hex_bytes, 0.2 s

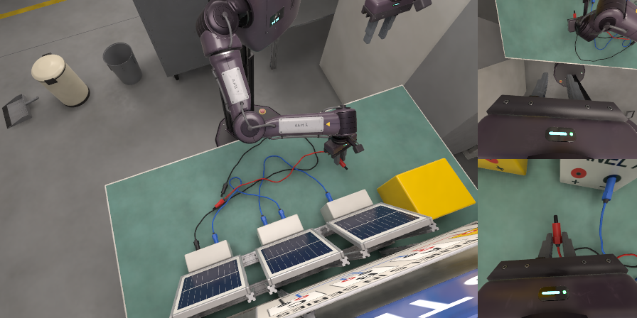R 327 1006 403, 19 94 -29, -83 0 -56, 18. L 346 611 615, 3 100 -9, -94 -1 -33, 36. Base. Camera 1092, -5 92 38, 100 6 0

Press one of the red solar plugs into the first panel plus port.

800800800800800800FFC800800800800800800ABF800800800
